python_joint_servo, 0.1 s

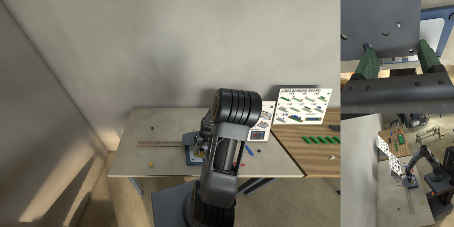R joints 27 24 128 1 28 -16, 373 -161 951, 1 0 -100, -21 -98 -1, 72. Torso joints 582. Base. Camera 20 145 1615, 71 -19 -68, -26 -97 0
arm.servo_j([0.478, 0.415, 2.228, 0.014, 0.495, -0.281])
arm.gripper.move(0.072)
torso.move(0.582)
base.move(0.000, 0.000, 0.000)

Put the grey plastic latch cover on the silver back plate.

arm.servo_j([0.593, 0.355, 2.333, 0.002, 0.456, -0.407])
arm.gripper.move(0.062)
